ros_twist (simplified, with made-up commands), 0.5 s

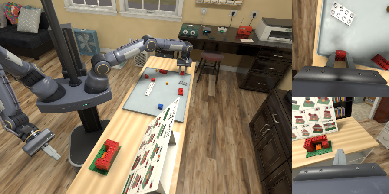R 578 -45 127, 61 59 -53, 69 -72 0, 0. L 12 831 33, 0 0 -100, -40 -92 0, 31. Base. Camera 1012 210 765, -72 22 -66, 29 96 0

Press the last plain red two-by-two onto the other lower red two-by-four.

right_twist: {linear: {x: 0.000, y: 0.000, z: 0.000}, angular: {x: 0.00, y: 0.00, z: 0.00}}
right_gripper: {position: 0.001}
left_twist: {linear: {x: 0.068, y: -0.088, z: 0.105}, angular: {x: 0.00, y: -0.01, z: 0.16}}
left_gripper: {position: 0.001}
cmd_vel: {linear: {x: 0.000, y: 0.000}, angular: {z: 0.000}}
